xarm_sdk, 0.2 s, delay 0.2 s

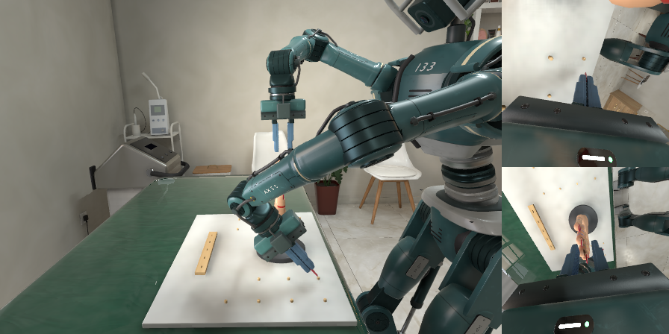R 433 -10 306, 0 0 -100, -100 -1 0, 24. L 392 167 67, -64 -1 -77, -77 -2 64, 1. Base. Camera 478 810 452, 5 -97 -24, -100 -4 -4
right.set_servo_cartesian([432.8, -9.7, 305.6, 179.8, 0.2, -89.2])
right.set_gripper_position(183)
left.set_servo_cartesian([392.4, 166.6, 67.3, 140.4, 0.3, -88.4])
left.set_gripper_position(8)
base.move(0.0, 0.0, 0.0)

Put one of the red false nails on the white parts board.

right.set_servo_cartesian([439.7, -8.4, 289.9, 179.8, 0.3, -89.1])
right.set_gripper_position(90)
left.set_servo_cartesian([393.4, 166.8, 45.9, 140.6, 0.3, -88.4])
left.set_gripper_position(0)
base.move(-0.2, -0.1, 0.0)
